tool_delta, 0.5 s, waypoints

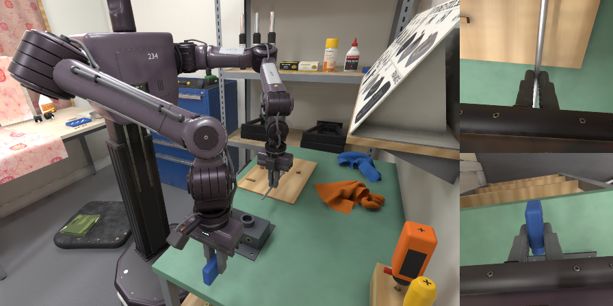R -44 431 347, 0 100 0, -85 0 52, 17. L 138 467 701, 0 100 0, 85 0 -53, 7. Camera 534, -2 44 90, 100 4 0

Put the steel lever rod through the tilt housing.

R501500500500500500483 L450525530500500500493
